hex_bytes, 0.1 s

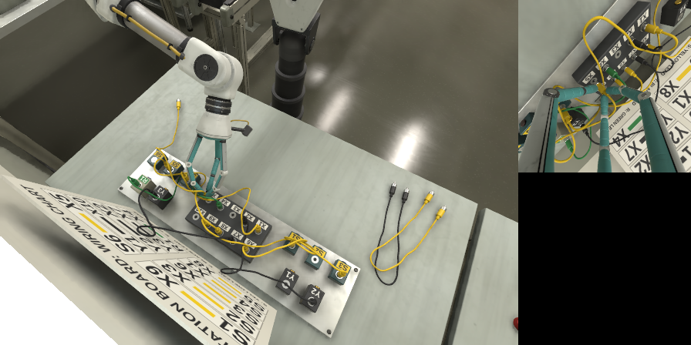R -148 600 255, -21 70 -68, -16 -71 -68, 14, tips 0 -22 199, 9 4 201, -7 4 200. Base. Camera 688, -2 89 46, 100 2 0

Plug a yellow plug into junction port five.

80D7FC806800800800FF3800800800800800800800800800800800800
